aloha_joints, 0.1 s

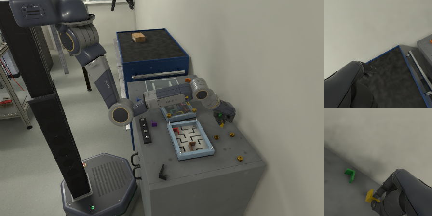R joints 57 36 -37 73 27 -59 -8, 566 -474 44, 10 -3 -99, 96 -25 10, 0, tips 15 36 124, 17 52 126, 7 44 65, -10 41 59, -21 40 53. L joints 79 94 -46 114 90 -98 34, 398 310 383, 0 0 -100, -100 0 0, 96, tips 15 12 123, 21 -106 124, 4 -106 125, -13 -107 122, -28 -104 102. Torso joints 690. Base. Camera 17 -979 643, 36 72 -60, 90 -44 0
[1.387, 1.633, -0.806, 1.986, 1.568, -1.715, 0.595, 1.00, 0.015, 0.012, 0.123, 0.021, -0.106, 0.124, 0.004, -0.106, 0.125, -0.013, -0.107, 0.122, -0.028, -0.104, 0.102, 1.003, 0.632, -0.648, 1.267, 0.465, -1.036, -0.133, 0.00, 0.015, 0.036, 0.124, 0.017, 0.052, 0.126, 0.007, 0.044, 0.065, -0.010, 0.041, 0.059, -0.021, 0.040, 0.053, 0.690, 0.000, 0.000, 0.000]

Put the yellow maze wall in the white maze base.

[1.388, 1.633, -0.805, 1.986, 1.568, -1.715, 0.595, 1.00, 0.015, 0.012, 0.123, 0.021, -0.106, 0.124, 0.004, -0.106, 0.125, -0.013, -0.107, 0.122, -0.028, -0.104, 0.102, 1.021, 0.656, -0.639, 1.320, 0.511, -1.113, -0.174, 0.00, 0.016, 0.043, 0.122, 0.017, 0.045, 0.123, 0.007, 0.045, 0.064, -0.010, 0.042, 0.057, -0.021, 0.041, 0.052, 0.690, 0.000, 0.000, 0.000]
